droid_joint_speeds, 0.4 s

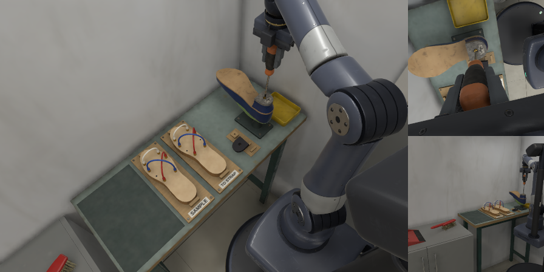R joints 29 11 64 0 105 60, 387 -180 333, 0 -1 -100, -100 -3 0, 29. Torso joints 427. Base. Camera 56 363 884, 43 -35 -83, -70 -71 -7

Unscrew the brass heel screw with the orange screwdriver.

[-0.01, 0.00, 0.01, 0.00, -0.01, 0.01, 1.00, 0.000, 0.000, 0.000, 0.000]
